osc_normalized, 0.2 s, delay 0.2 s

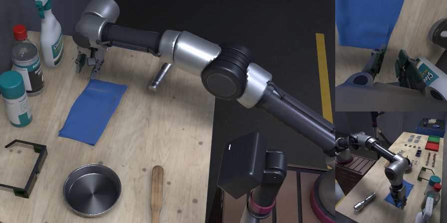R 563 695 59, 9 22 -97, 18 95 24, 34. Camera -488 391 1214, 62 3 -78, 12 -99 6

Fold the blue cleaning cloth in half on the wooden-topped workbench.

[-0.214, -0.002, 0.174, -0.034, 0.032, 0.000, 0.40]
